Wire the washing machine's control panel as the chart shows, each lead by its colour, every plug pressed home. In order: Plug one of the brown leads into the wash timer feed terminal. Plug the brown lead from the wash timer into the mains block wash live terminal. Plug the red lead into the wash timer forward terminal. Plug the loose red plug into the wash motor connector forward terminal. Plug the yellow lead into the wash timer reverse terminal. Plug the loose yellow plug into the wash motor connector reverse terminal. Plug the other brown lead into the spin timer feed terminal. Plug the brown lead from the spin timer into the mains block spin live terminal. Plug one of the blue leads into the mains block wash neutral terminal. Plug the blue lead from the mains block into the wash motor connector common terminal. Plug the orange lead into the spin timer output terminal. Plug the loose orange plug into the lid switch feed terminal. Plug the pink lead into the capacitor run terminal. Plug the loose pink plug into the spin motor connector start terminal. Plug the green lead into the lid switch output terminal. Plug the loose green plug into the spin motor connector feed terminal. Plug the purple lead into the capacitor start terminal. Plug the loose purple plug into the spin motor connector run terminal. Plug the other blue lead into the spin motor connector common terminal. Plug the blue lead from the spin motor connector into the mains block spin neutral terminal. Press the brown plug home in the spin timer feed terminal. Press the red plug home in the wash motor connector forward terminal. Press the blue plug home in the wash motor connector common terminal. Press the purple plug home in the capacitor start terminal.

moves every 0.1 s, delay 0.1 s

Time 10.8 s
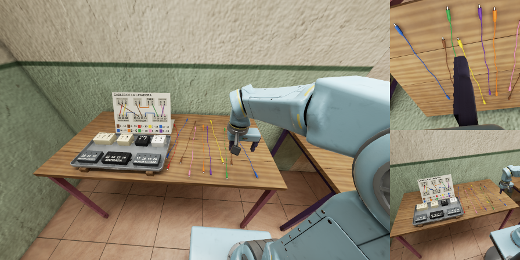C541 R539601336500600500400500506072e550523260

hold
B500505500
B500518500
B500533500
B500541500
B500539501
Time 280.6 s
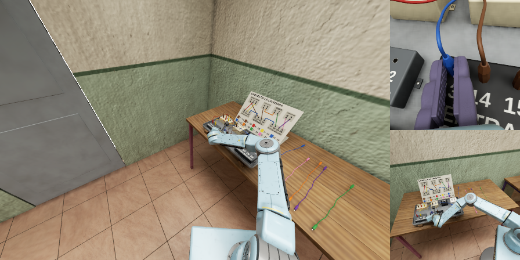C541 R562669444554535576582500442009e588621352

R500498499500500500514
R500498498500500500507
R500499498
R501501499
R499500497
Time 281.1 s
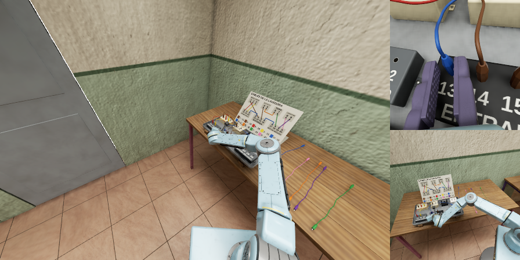C541 R562669444554535576582500442016e589620352

R497498493
R494493489e505498498
R491489485
R489486483
R488484484
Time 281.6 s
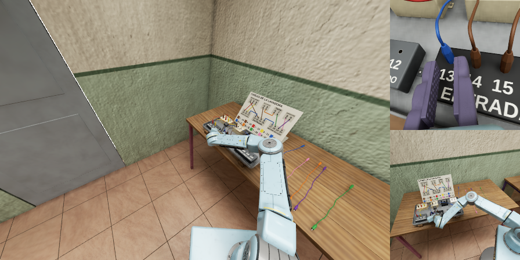C541 R559666438554535577582500442016e590620351

R493489490
hold
R500500500
hold
R499499500500499500504
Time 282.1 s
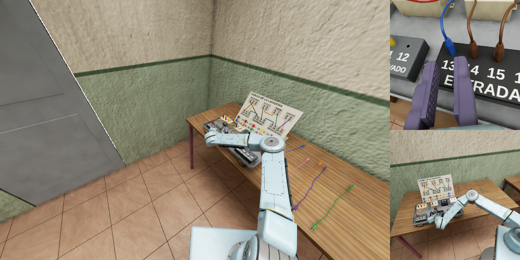C541 R557662435554535576582500442016e591616351

R499494498498498501500
R500488495494496503500
R500481492490493506500
R500477491488491508500e520476485
R501475491487491508500e520478484
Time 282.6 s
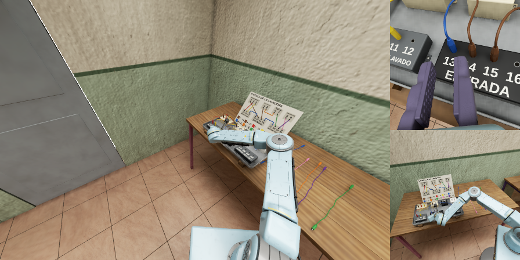C541 R556656432545546576586499449020e595610348

R504477492486491507500e520480484
R516483496485491506500e523486483
R527493499485491506500e525495483
R532497501484491505500e523499484
R531496501484491505500e519501487
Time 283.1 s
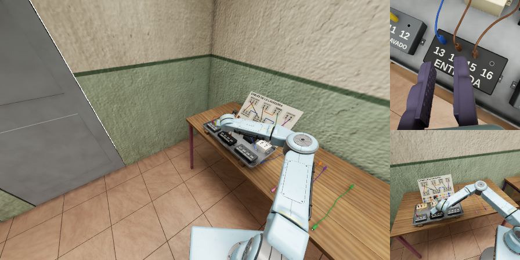C541 R564647430526570566594498465020e607601339

R530495501485491505500e515502489
R532495500485491504500e511503492
R531496500484491504500e506505496
R530496500484491504500e502505500
R530499498484491504500e499505502
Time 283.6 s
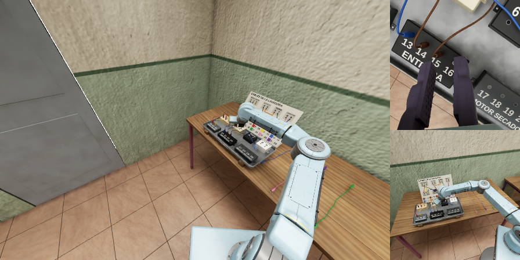C541 R581644430510588546598498482020e614602334

R530501495484491503500e497505504
R530509489484491502500e499506502
R530516483484491500500e501508501
R530519480484492499500e502510501
R529520480484492499500
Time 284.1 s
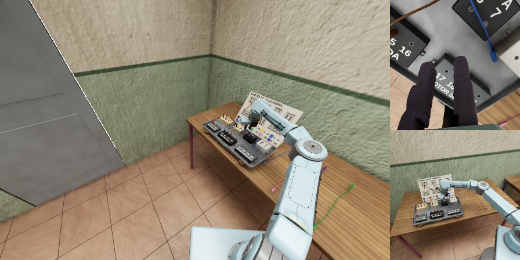C541 R597649424501598519600499500020e614606335

R528520481484491500500
R527520482484492500500
R521521486489495499500
R511520492495497499500
R505517496
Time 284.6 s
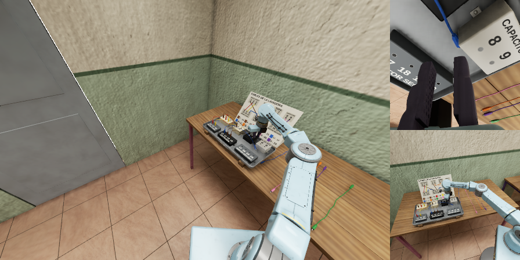C541 R611660415501600494599500513020e614611337

R502513498499500500500
R501507499
hold
hold
hold
R499504502502498500497
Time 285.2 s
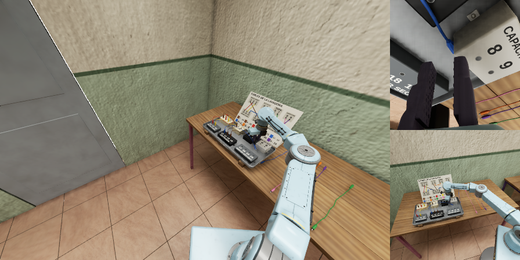C541 R612665414501600493599500514020e614614336

R498510505503495500507e502511499
R497515507504493501500e502516500
R496518508505493501500e503517499
R498516504
R499513501501498500500
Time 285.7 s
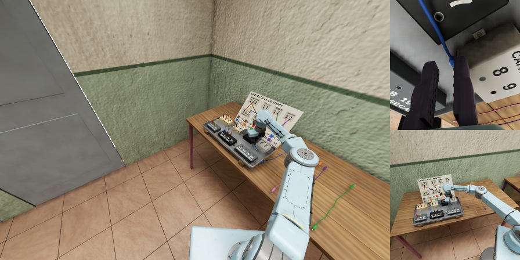C541 R610670417500600499597500522017e615620336

R500511500
R500510499
R497507498
R494504496
R492502495
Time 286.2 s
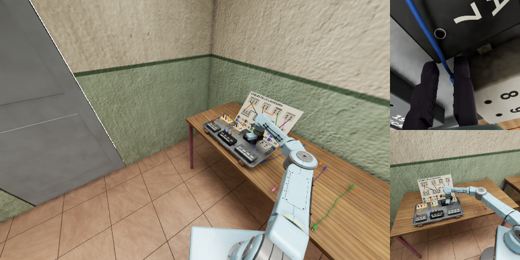C541 R610676417500600500597500524017e616623336

R492501495
R492501495
R492500495
R494500496
R496500497
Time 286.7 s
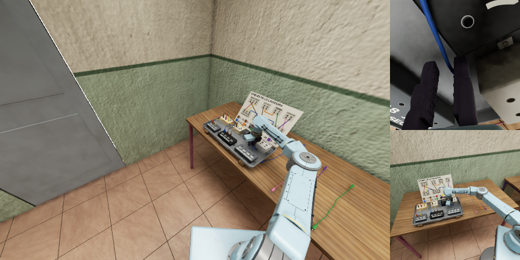C541 R605677414500600500597500524017e618622334

hold
R499500500
hold
hold
hold
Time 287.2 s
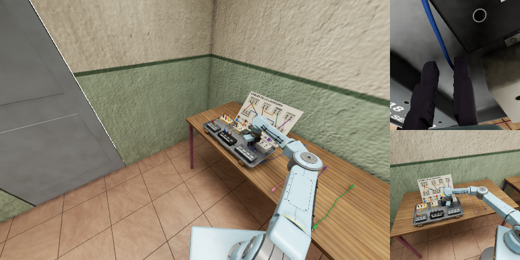C541 R604677413500600500597500524017e619622333

hold
hold
hold
R500500499500497500500
R501501499500493500500
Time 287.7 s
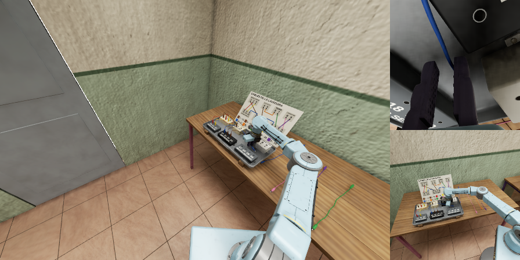C541 R604677413500600500597500524017e619622333

R502501498500489500500e503508497
R502501498500486500500
R502501497500486500500
R502501497500488500500
R503501496500491500500
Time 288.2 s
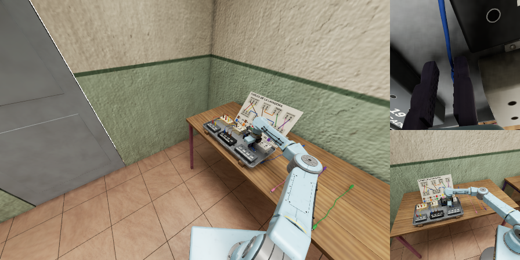C541 R605678412500600500590500543017e620625332

R504502495500494500500
R504502494
R503502493500501500500
R503502494500503500500
R503501497
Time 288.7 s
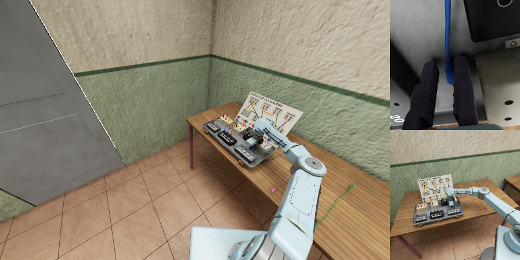C541 R607679409500600500586500551017e623626330

R501500499
hold
hold
hold
R501501499497505498500
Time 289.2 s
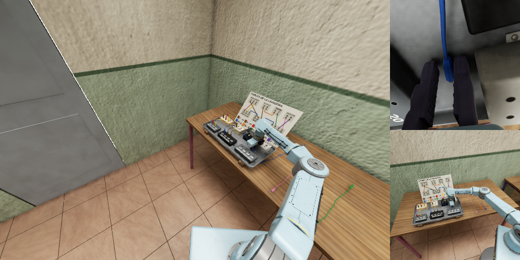C541 R607679409500600500587500550017e624626329

R501501497494509497500
R500501497492510496500
R501501497492510497500e488495512
R500500499495506498500e492499507
hold
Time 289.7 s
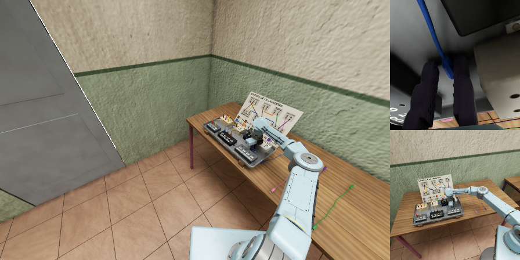C541 R608679407504599488593500536017e620623333

hold
R500500500
R500501500500500500483
hold
hold
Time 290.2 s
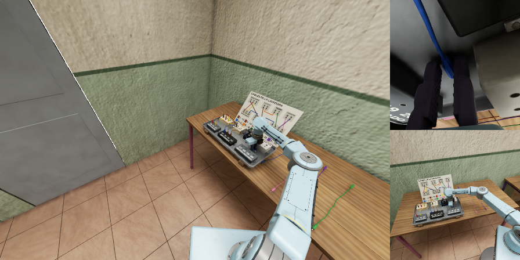C541 R608679407505599487594500535010e619622333

hold
hold
hold
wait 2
R500495500
R499490500
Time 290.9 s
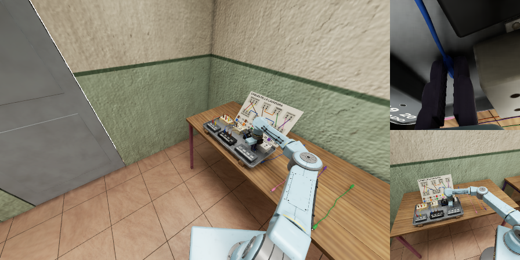C541 R608679407505599487594500535009e619622333

R498484500
R498481500
R497478501501501500500
R495478504503502501500
R491478510507505502500e500491499
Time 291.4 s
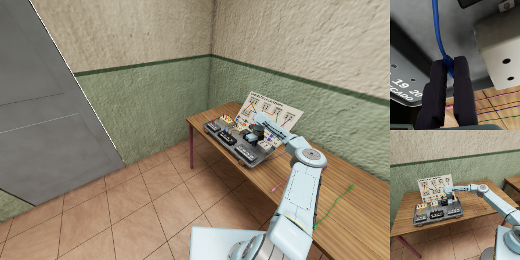C541 R606669408504599489594500535009e619616333

R485479516511508503500e501494498
R482479519514510503500e501493499
R481478520515510502500e501492498
R481479520515510503500
R480479521515510503500
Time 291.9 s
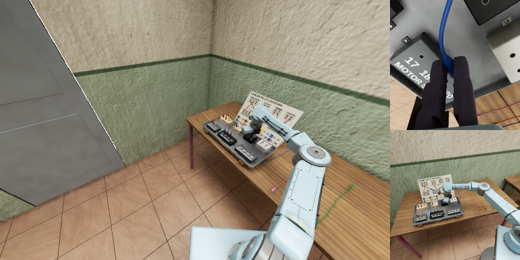C541 R598657417500599511598498519009e619611332

R480480521515510503500
R480481521515509502500
R479487521515509500500e496499503
R477493521515509498500e494501505
R476497522515509497500e491501508
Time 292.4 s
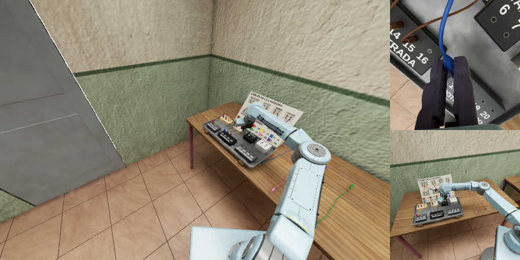C541 R587648428501593538600499500009e617608333

R477497521515509497500e489500509
R476498522515509497500e487500509
R476497523516509497500e484500512
R476496522516508497500e482501513
R477497521515508497500e480503514
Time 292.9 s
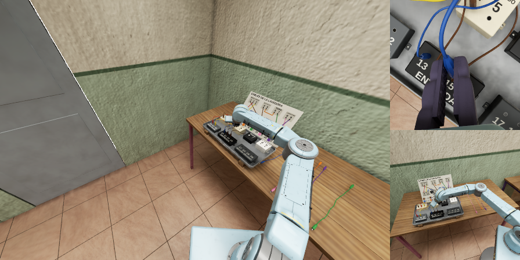C541 R574646440514578561598496482009e610608339

R478497521515509496500e478504515
R477496521515510496500e475505516
R478497520515509497500
R479498520515509497500
R481504519514508496500
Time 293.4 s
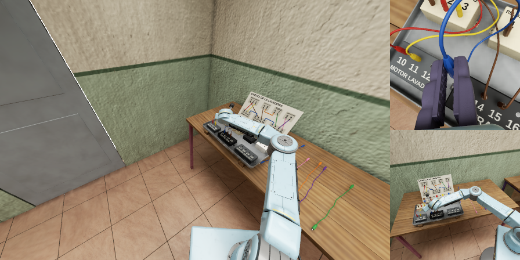C541 R561645452530558576594498465009e597610347

R483511516512507496500
R486519514510507495500
R488524513509506495500
R488527511508505495500
R491525509507505496500
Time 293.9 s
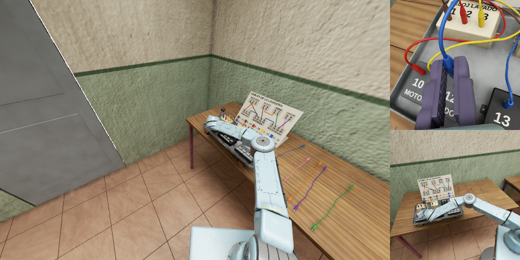C541 R553653460543539581588500453009e582619354

R495520505505503498500
R499515502502501499500
R502513500
R499513500e499512500
R499510500e499510500
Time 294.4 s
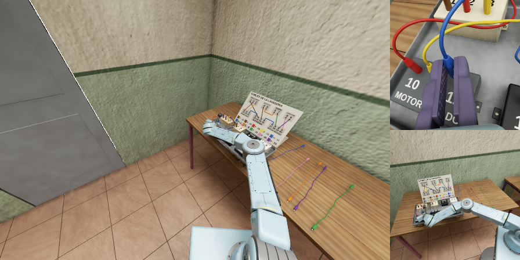C541 R551663462548532582586500450009e575627357

R500507500
R500503500
hold
R500500500
hold
hold
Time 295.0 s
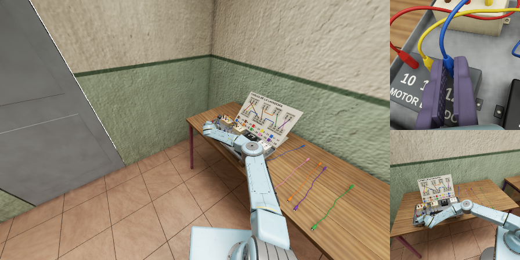C541 R551666462548533582586500450009e574631357

R501502500
R502503500
R501505500
R500505499
R500505500
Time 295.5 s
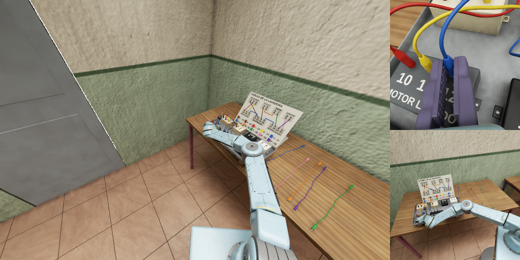C541 R551667462548533582586500450009e574631356

R500506500
hold
hold
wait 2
R500504500
R500506500
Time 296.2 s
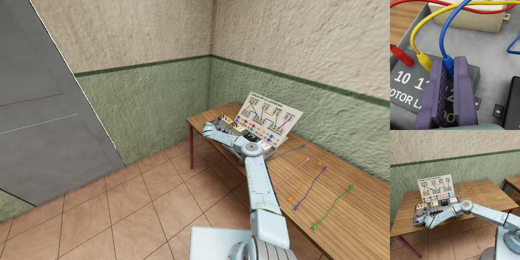C541 R551668462548532582586500450009e574632357

R500507500
R500508500
R500509500
R500510500
R500509500
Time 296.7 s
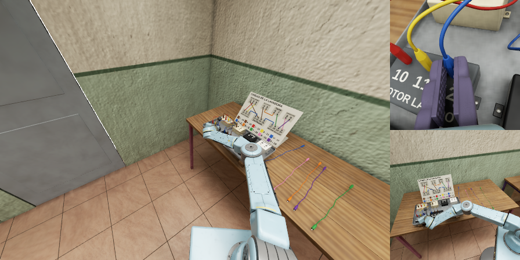C541 R551670462548531582586500450009e574633357

R500510500
hold
hold
R500507500
R500504500
R501500500
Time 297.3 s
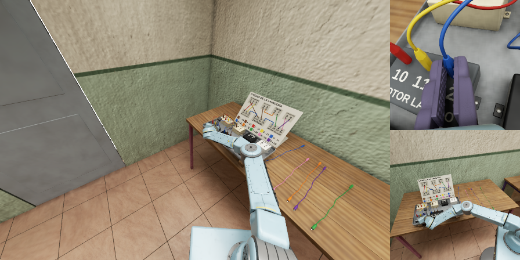C541 R551670462548531582586500450009e574633357

R501498500
R500497500
hold
hold
R500498500500500500514
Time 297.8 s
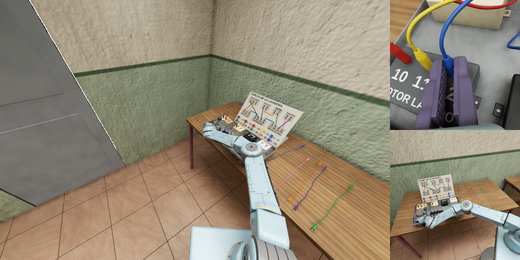C541 R551670462548533582586500450009e574632356

R500499499501500500507
R501500499
R501502498500500500500
R500500496
R497498492
